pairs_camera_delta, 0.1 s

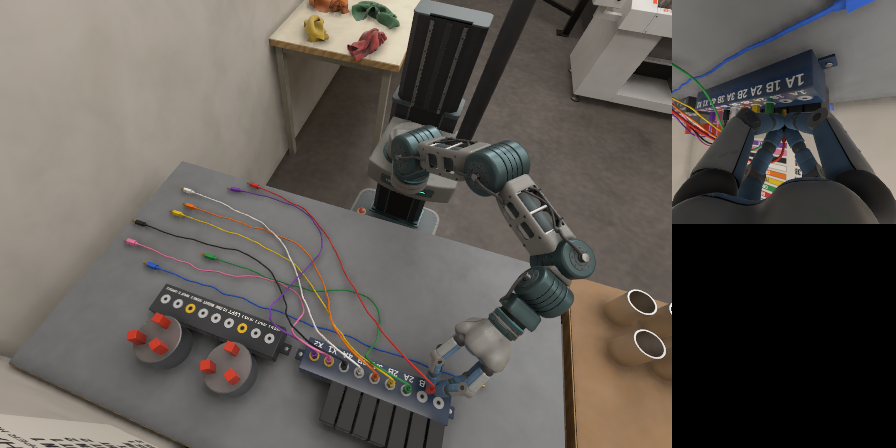R 202 311 648, -66 73 21, 13 38 -92, 7, tips 0 -12 158, 13 0 158, 0 14 158, -14 0 158. Base. Camera 806, 2 -56 -83

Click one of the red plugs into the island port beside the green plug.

position x=-5 y=+11 z=+4 rotation rx=-0.5 ry=-0.9 rz=+0.0 grip=-7 thumb thumb_x=+0 thumb_y=+0 thumb_z=+0 index index_x=-1 index_y=+0 index_z=+0 middle middle_x=+0 middle_y=-22 middle_z=-13 ring ring_x=+23 ring_y=+0 ring_z=-13 | base forward=+0 left=+0 turn_left=+0.0
